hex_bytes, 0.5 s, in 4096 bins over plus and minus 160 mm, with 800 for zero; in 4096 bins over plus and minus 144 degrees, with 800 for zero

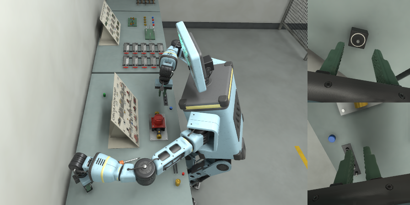R 103 1114 1202, -5 100 5, -100 -5 -2, 18. L -300 1196 590, 0 100 0, 61 0 -79, 50. Base. Camera 1260, 3 70 71, 100 -4 0

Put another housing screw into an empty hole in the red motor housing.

3CD66BA4B80382A605D5D8008008008008008008C4800800800
